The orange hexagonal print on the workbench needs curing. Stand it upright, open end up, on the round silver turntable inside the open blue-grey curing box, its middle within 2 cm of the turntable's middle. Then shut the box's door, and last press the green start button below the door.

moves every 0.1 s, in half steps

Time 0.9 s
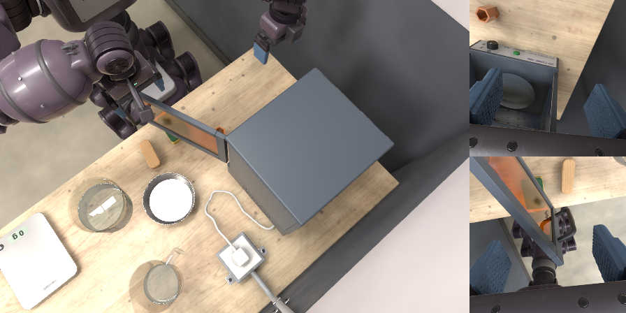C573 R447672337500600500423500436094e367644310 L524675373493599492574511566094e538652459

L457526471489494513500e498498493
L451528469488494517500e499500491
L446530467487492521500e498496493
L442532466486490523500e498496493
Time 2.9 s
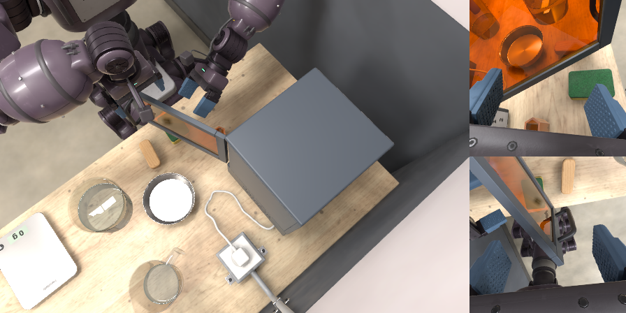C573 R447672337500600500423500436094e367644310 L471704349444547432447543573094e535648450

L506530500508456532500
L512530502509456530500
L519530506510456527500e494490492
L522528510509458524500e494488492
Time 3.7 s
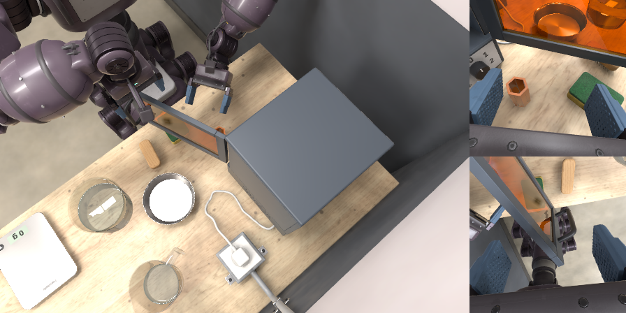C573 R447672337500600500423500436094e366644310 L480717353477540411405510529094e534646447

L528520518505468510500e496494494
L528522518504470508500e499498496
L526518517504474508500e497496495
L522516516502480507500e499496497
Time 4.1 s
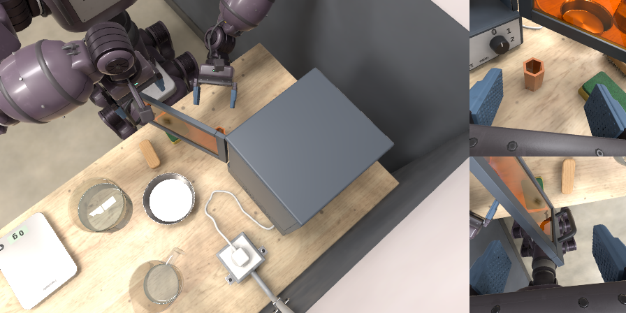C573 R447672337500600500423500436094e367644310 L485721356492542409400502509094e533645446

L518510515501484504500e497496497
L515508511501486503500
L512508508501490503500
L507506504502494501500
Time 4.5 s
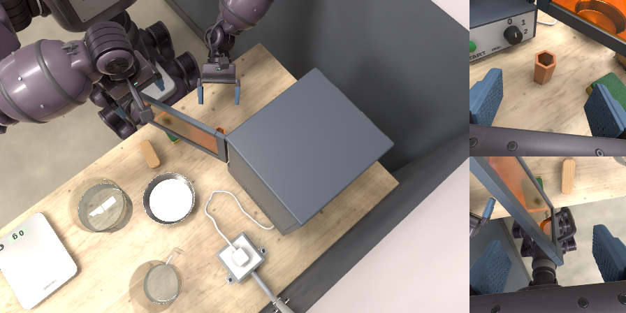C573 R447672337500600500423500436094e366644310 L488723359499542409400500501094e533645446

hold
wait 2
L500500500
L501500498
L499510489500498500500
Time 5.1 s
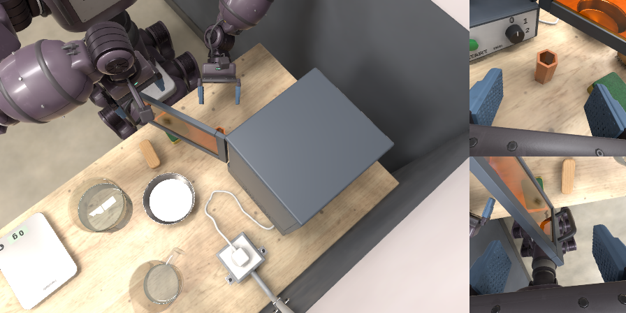C573 R447672337500600500423500436094e366644310 L489723359500543409400500500094e533645446

L497522478500494500500
L496540463500490500500
L498550451500486500500e479542432
L499554447500486500500e477544431
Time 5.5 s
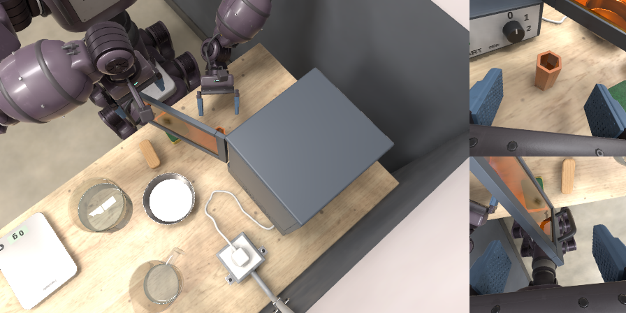C573 R447672337500600500423500436094e367644310 L488731351506543410400500493094e531651436

L499550445500488500500e476544439
L502544450500492500500e480540453
L503534454498494499500e481532462
L504524463
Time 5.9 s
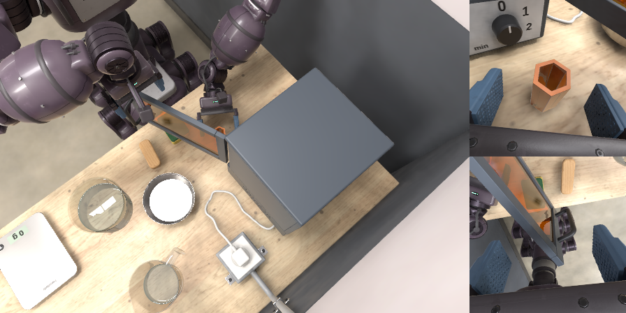C573 R447672337500600500423500436094e366644310 L488740340512542410401500487094e526659425

L503518472
L503510484
hold
hold
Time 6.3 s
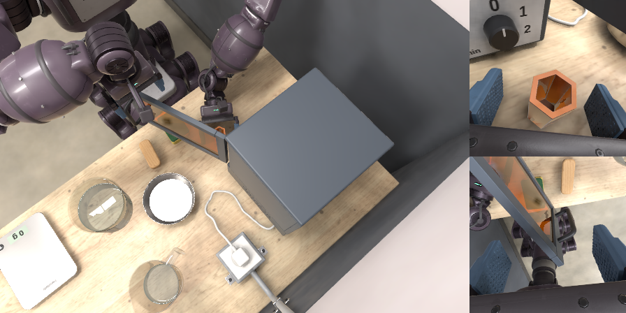C573 R447672337500600500423500436094e366644310 L489742337513542410401500486094e525662423

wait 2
L500500500500500500460
L500500500500500500460
L500500500500500500460
L500500500500500500460
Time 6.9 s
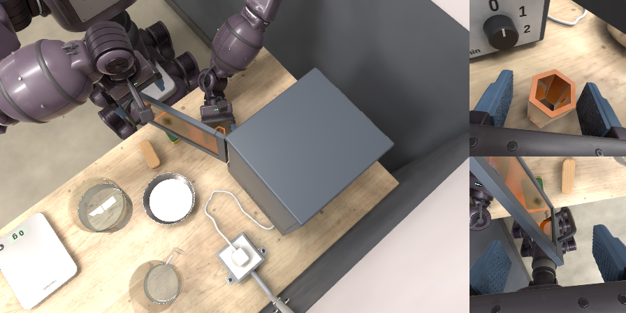C573 R447672337500600500423500436094e366644310 L489742337513542410401500486066e525662423

L500500500500500500460
L500500500500500500460
L500500500500500500460
L500500500500500500490
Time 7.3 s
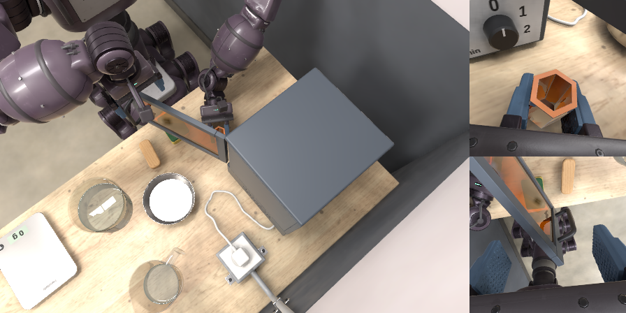C573 R447672337500600500423500436094e366644310 L489742337513542410401500486033e525662423

L499492502500500500490
L500476506500500500490
L511458512500492500500
L528444518500480500500
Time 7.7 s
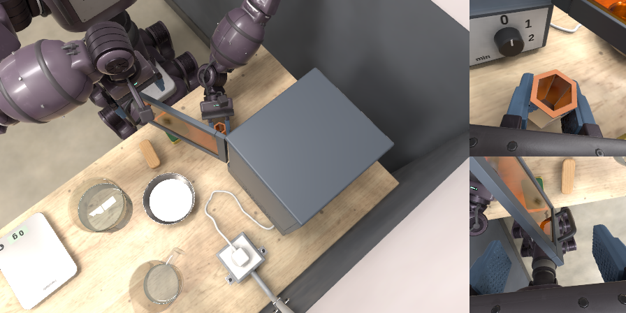C573 R447672337500600500423500436094e366644310 L490736339516542411402500482033e525658425

L544444521500472500500
L552450520500466500500
L555456518500464500500e498460512
L555458518500462500500
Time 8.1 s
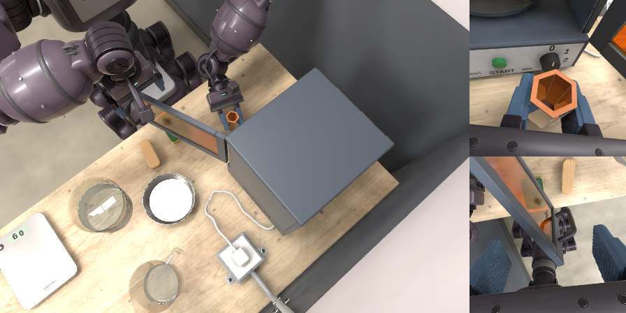C573 R447672337500600500423500436094e367644310 L501726343537542417409499459033e526649429

L552458520501462498500
L551460519501464498500
L545466517500470500500
L532476511500478500500
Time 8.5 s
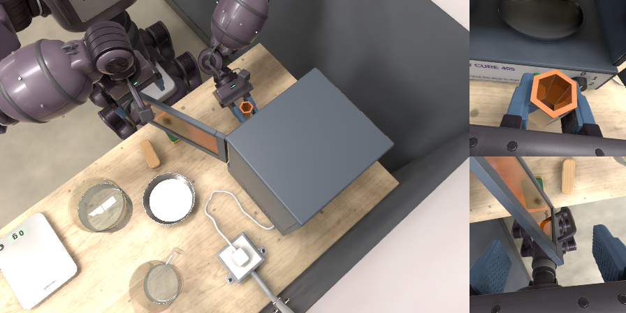C573 R447672337500600500423500436094e367644310 L511718347555542428421500439033e526643432

L519486506500488500500
hold
L502498501500498500500
hold
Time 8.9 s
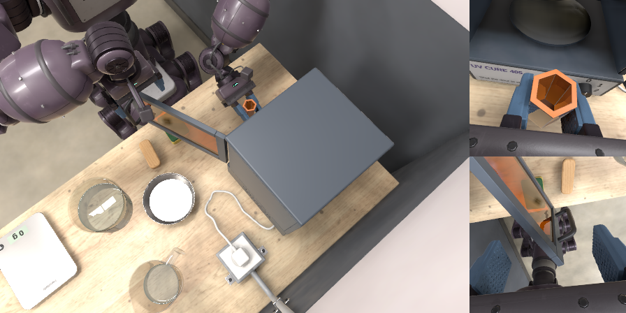C573 R447672337500600500423500436094e366644310 L513717347558542431423500436033e526642432

hold
L510502489
L523502474
L538502456e495502490
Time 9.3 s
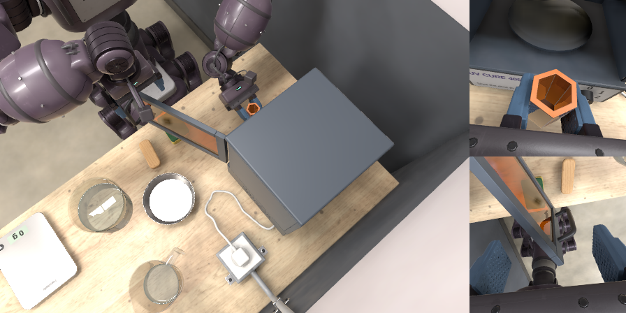C573 R447672337500600500423500436094e367644310 L516717344558542431424500436033e526642432

L548500444e492506485
L553500437e492510480
L553500436e491514478
L553500436e489516475
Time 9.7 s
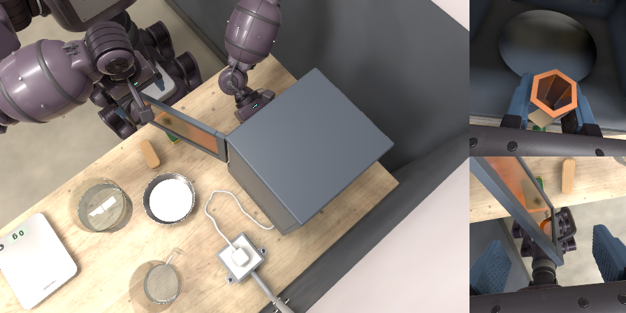C573 R447672337500600500423500436094e366644310 L527717330558542431424500435033e524644427

L553498436e488518473
L553500436e487522470
L554500434e484524467
L551502437e482526466
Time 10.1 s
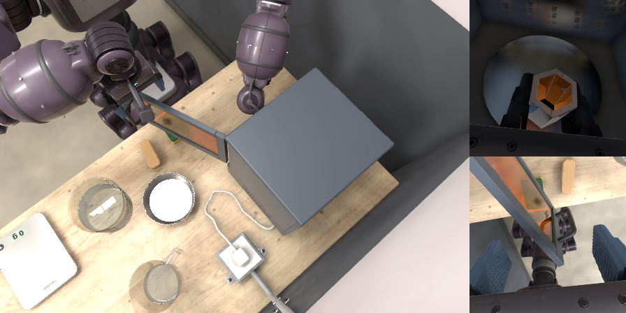C573 R447672337500600500423500436094e366644310 L539717317558543431424500435033e521649421

L546502446e482528466
L535504459e485524474
L522506473
L509506486
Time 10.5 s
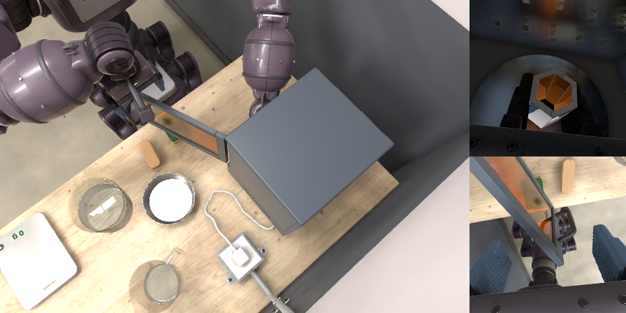C573 R447672337500600500423500436094e367644310 L545718309558543431424500436033e518654415

hold
hold
hold
hold
L500504500
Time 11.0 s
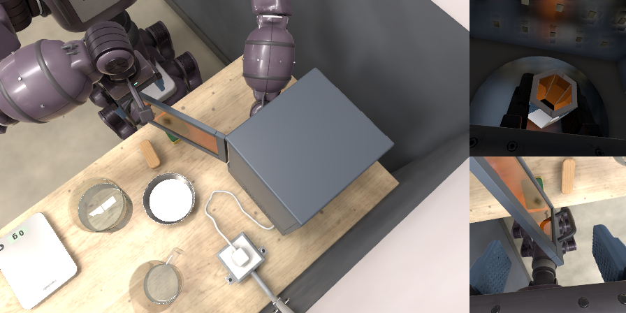C573 R447672337500600500423500436094e366644310 L545718309558542431424500436033e518654415

L500506500
L500508500
L500506500
L500500500
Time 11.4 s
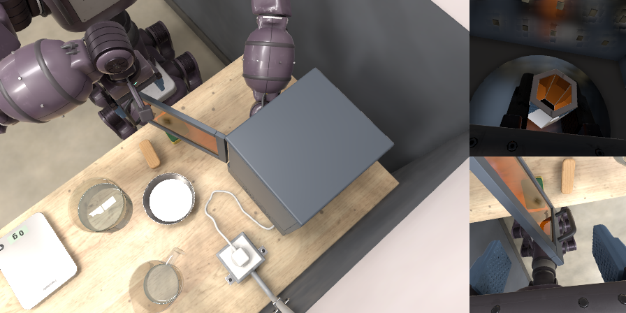C573 R447672337500600500423500436094e366644310 L545719309558542431424499435033e518655415

hold
hold
hold
hold
hold
L500500500500500500527
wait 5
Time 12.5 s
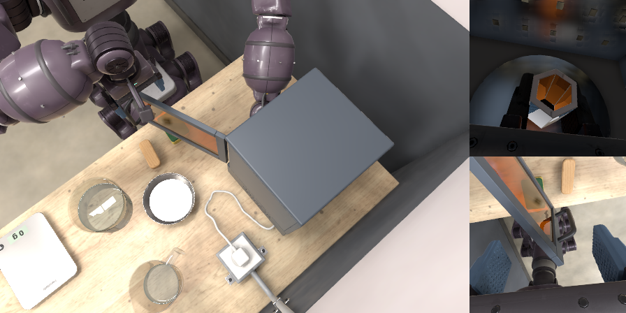C573 R447672337500600500423500436094e367644310 L545719309558542431424500436033e518655415

hold
hold
hold
hold
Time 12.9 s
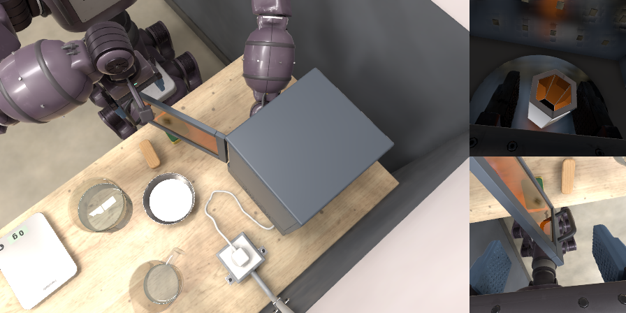C573 R447672337500600500423500436094e367644310 L545719309558542431424500436060e518655415

hold
hold
R485500493 L489496515501500498500
R468500483 L475492532
R446500472 L457490553
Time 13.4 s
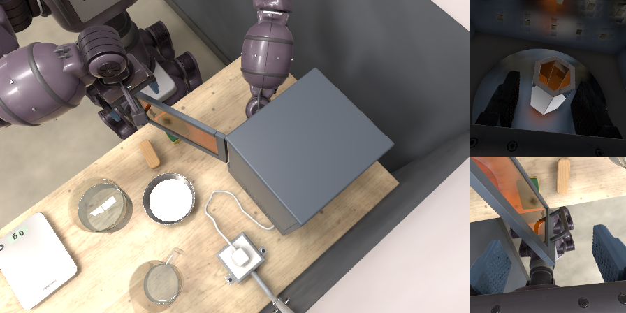C573 R442672335500600500423500436094e363644309 L542718313559542431424500436060e519652417

R432498463 L443494570
R425500458 L435498580
R424500458 L432498583e517470537
R423500459 L429500586e514472534
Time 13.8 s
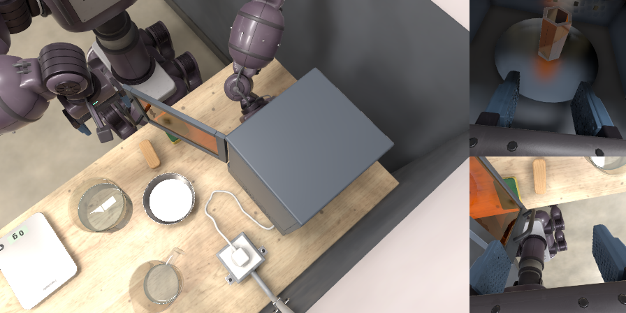C573 R427672326500600500423500436094e346645309 L528717330559542431423500436060e523646426

R423500459 L428494583502502501500e512474534
R424500458 L425480574505508504500e508464534
R425500458 L422460558506516506500e499450534
R425500460 L422440537510522508500
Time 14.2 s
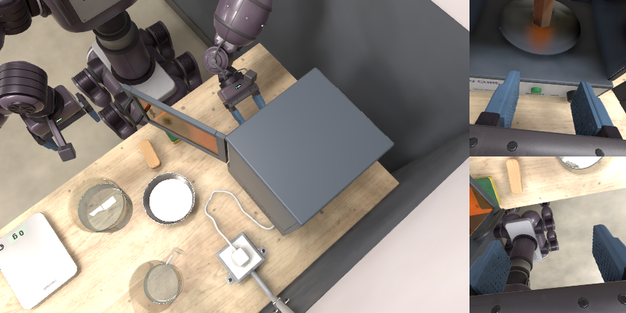C573 R411672317500600500423500436094e328646313 L511711344551546428418500442060e525638433

R430500462 L423424521514528509500
R445500469 L427416511516530508500
R463500479 L427416509516532508500
R482500490e483490513 L428416508516532508500
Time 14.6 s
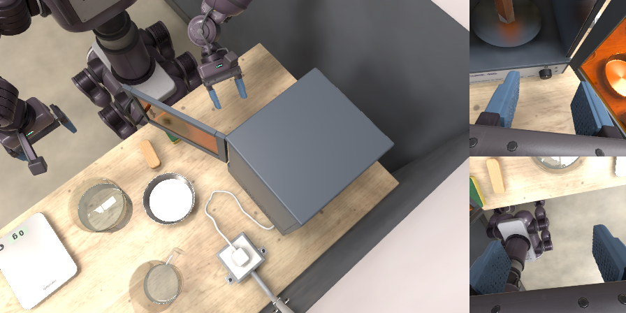C573 R400672311500600500423500436094e316645318 L496694347532556424408501462060e521622442

Re494492506 L427414509516532508500
L425414504515532505500
L423420497517530506500
L419430477518528504500
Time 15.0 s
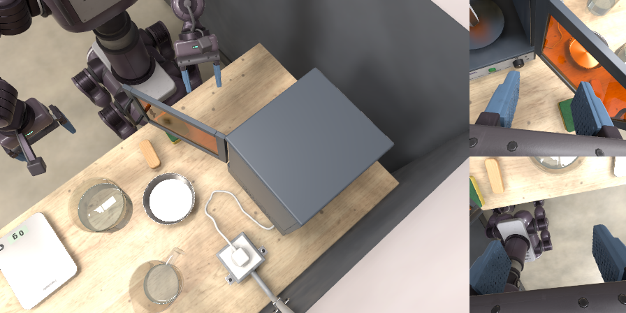C573 R400672311500600500423500436094e316644319 L479676347513566426401500483060e511605448

L417442459516526503500e442458472
L418462441515524501500e458488448
L425480427515518501500e461506428
L429492415513514500500e458516416
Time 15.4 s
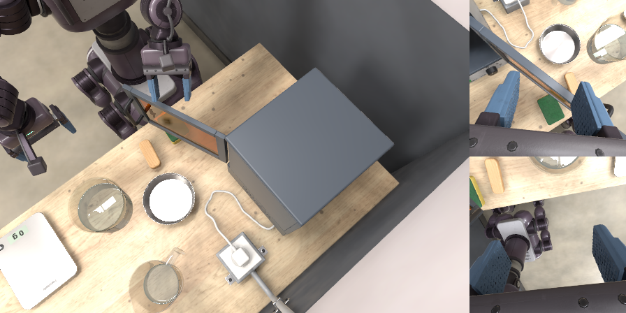C573 R400672311500600500423500436094e316644319 L463669334501574433400501499060e500600438

L430498411510512501500e461528413
R498498499 L436508415508512501500e461536413
L443522424508510501500e462542418
L461548447506508500500e473540436
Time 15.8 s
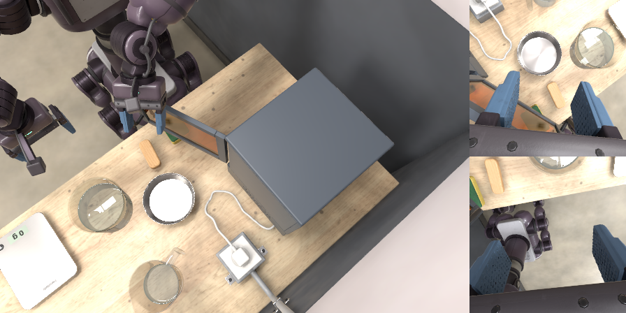C573 R400672311500600500423500436094e316644319 L449672317495579438400500507060e491607419

L482568473e484534454
L498562493e493520477
L501546503e496510488
L501524504
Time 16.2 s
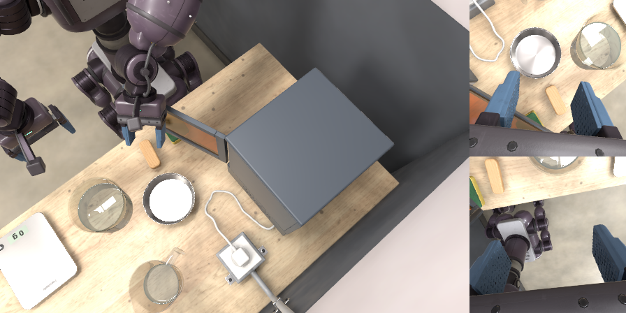C573 R400672311500600500423500436094e316644319 L448684315495579439400500508060e489612413

L499510502
hold
hold
L509498516501498498460
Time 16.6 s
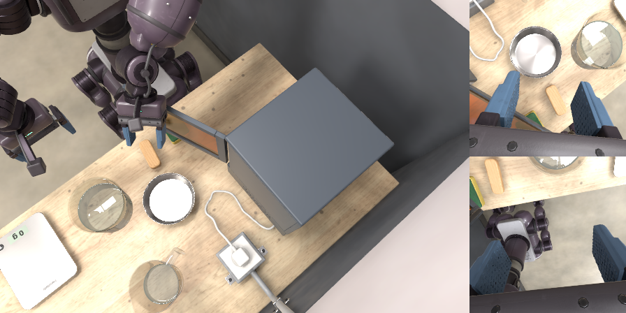C573 R400672311500600500423500436094e316644319 L448684315495579439400500508060e489612412

L516498533501496498460
L525498551500494500460
L532502561500492500500e518468546
L540500570500488500500e516462554
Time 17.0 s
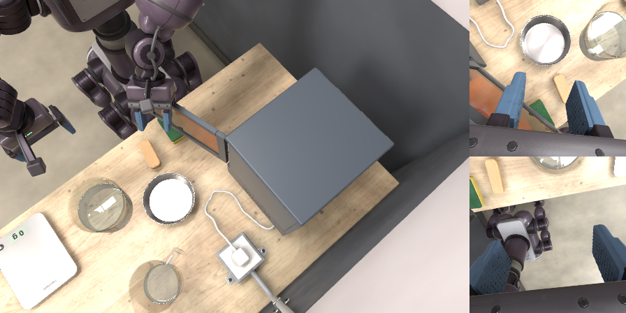C573 R400672311500600500423500436094e316644319 L454684326499579438400501503041e492607420

L546500577500484500460e518464559
L558500578500480500466e525470563
L569500578500474500500e528474566
L580500571502472501500e531482565
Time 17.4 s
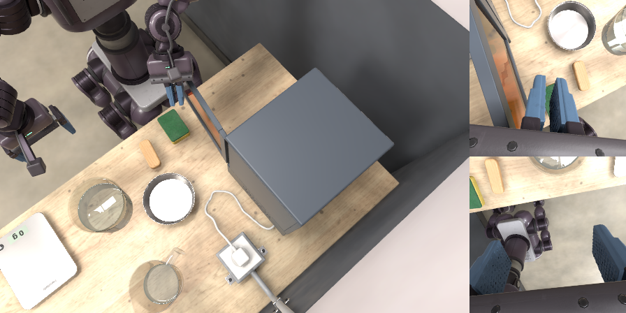C573 R400672311500600500423500436094e316644319 L467684343508578439401500487002e497601433

L587500563502472501500e550502565
L595500549500472500500e562520561
L604502537501470498500e554520554
L604504524501472498500e539516542
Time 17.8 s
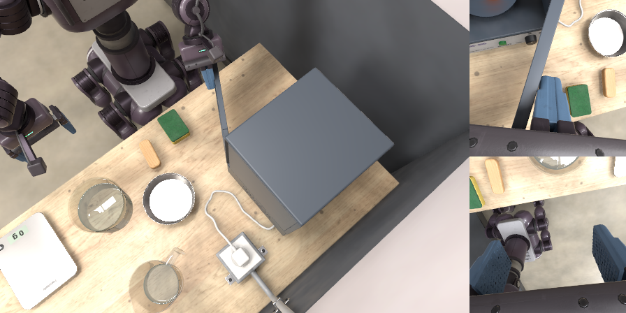C573 R400672311500600500423500436094e316644319 L487684353521579442406500467000e507603446

L599504512500472500500e540526532
L597508501500474500500e542538518
L594512491502476501500
L582508483501478498500
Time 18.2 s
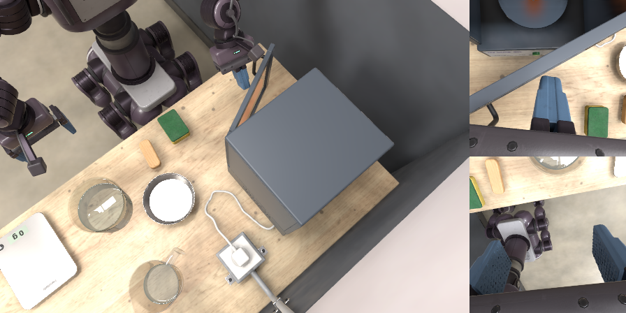C573 R400672311500600500423500436094e316644319 L508686353530579447413500450000e515609451

L568502480501480498500
L554498478500484500500
L547500478500486500500
L539500479499488497500
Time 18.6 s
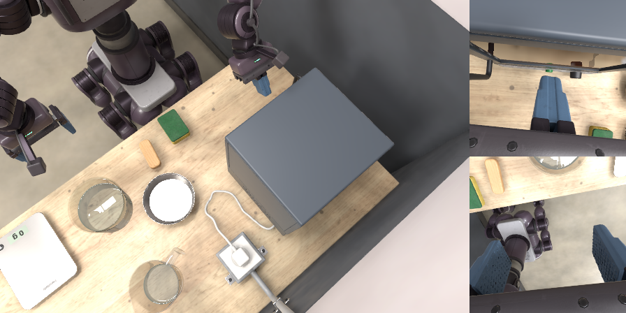C573 R400672311500600500423500436094e316644319 L519686348537579451420500440000e517612448

L529500482498490499500
L522500486500492500500
L518500489
L511498493500498500500
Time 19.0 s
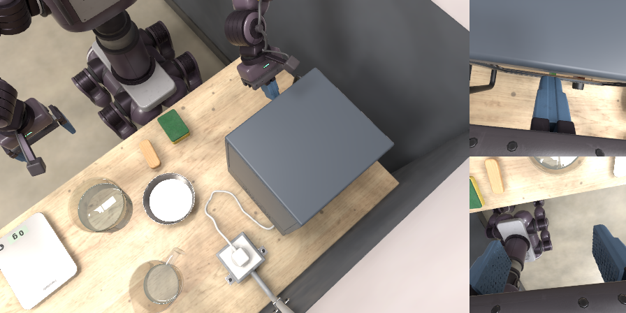C573 R400672311500600500423500436094e316644319 L524686345539579453423500437000e517613445

L503500497
hold
L500500500
L499502502499500497500
L494510504495500496500e494494498
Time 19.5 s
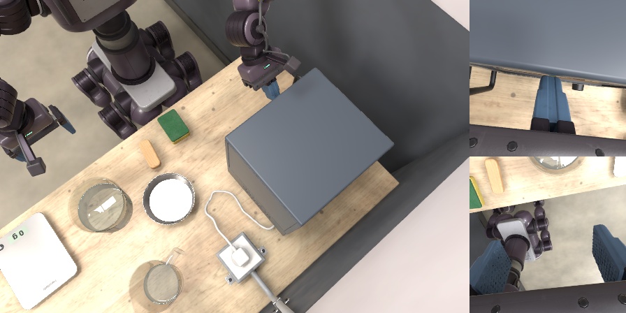C573 R400672311500600500423500436094e316644319 L524686345540579453423500436000e517614445

L488524511490500492500
L480544516484500486500
L474564521477500480500
L472584516477500480500
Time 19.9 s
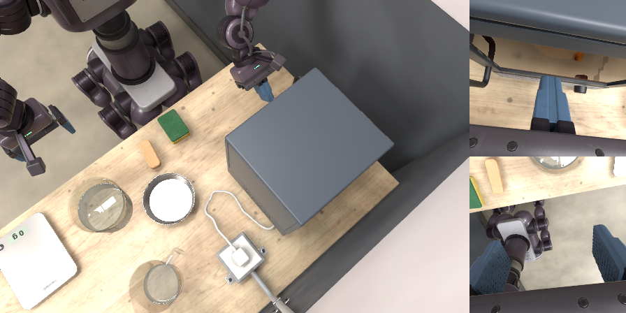C573 R400672311500600500423500436094e316644319 L520695348547569444423501436000e518616444

L472598508479500482500
L473604499480500485500
L476604496481500487500
L481602494483500488500
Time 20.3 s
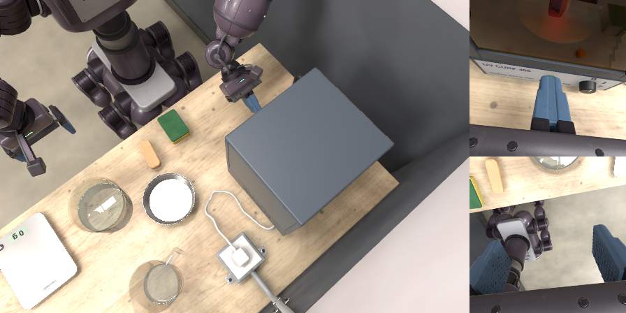C573 R400672311500600500423500436094e316644319 L515716349554554436424500435000e523633433

L489600490485500489500e502592444
L499592483489500490500
L509578480492500493500
L513560481495500496500
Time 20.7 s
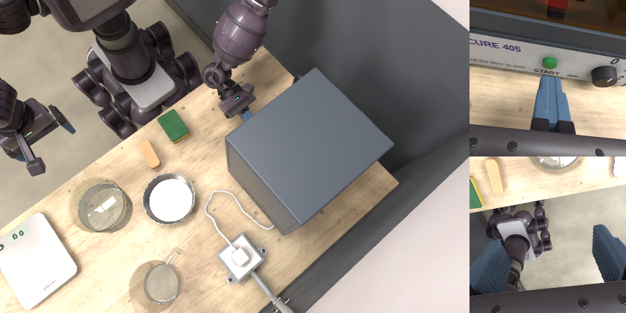C573 R400672311500600500423500436094e316644319 L514735346558544432424500435000e523651423

L514542484497500497500
L508522490
hold
hold
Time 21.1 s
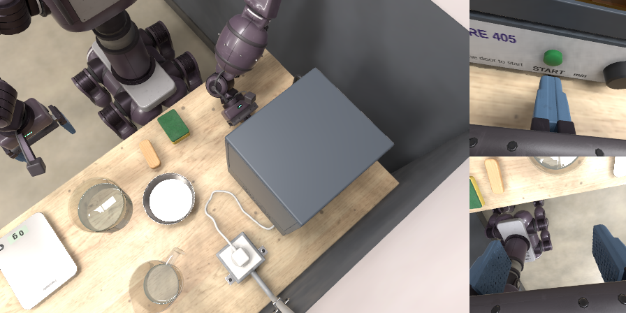C573 R400672311500600500423500436094e316644319 L516741343559542431424500435000e523657421

hold
hold
L503498497
L506496494
L509498492
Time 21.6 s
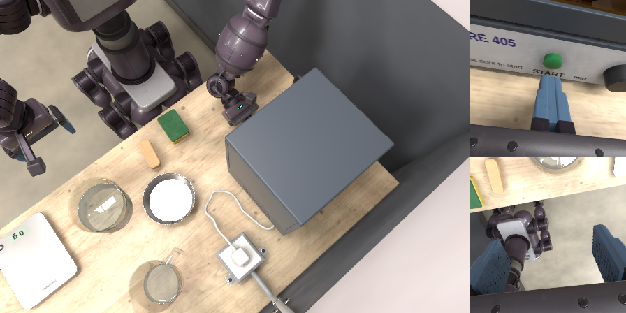C573 R400672311500600500423500436094e316644319 L517741343559542431424500435000e523656421

L507500492
L507500492
L507500492
L506500494
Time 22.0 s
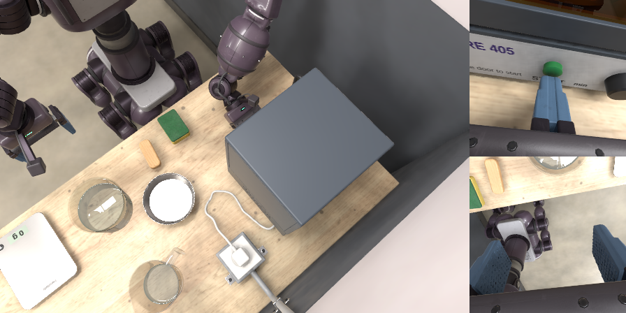C573 R400672311500600500423500436094e316644319 L518741341559542431424500435000e523657421

L504500493
L504500493
L504500495
L504500495
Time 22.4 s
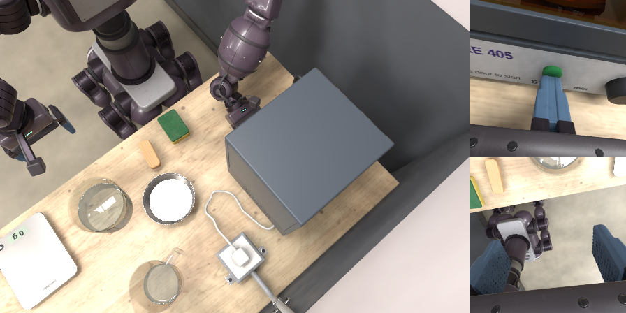C573 R400672311500600500423500436094e316644319 L519741340559543431424500435000e522657421

L506500494
L500500500
hold
hold
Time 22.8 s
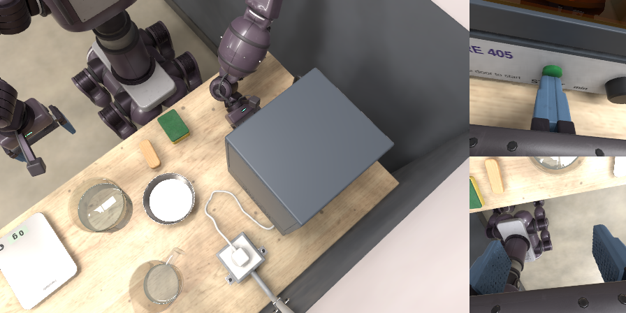C573 R400672311500600500423500436094e316644319 L519741340559542431424500435000e523657421

hold
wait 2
L493500508
L485498518
L475494532
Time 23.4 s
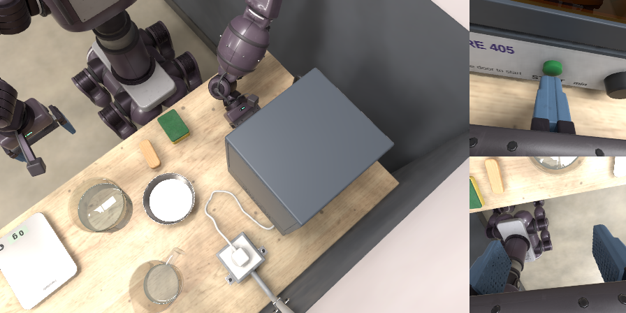C573 R400672311500600500423500436094e316644319 L518740342559542431424500435000e523657421

L468492538
L476494528
hold
hold
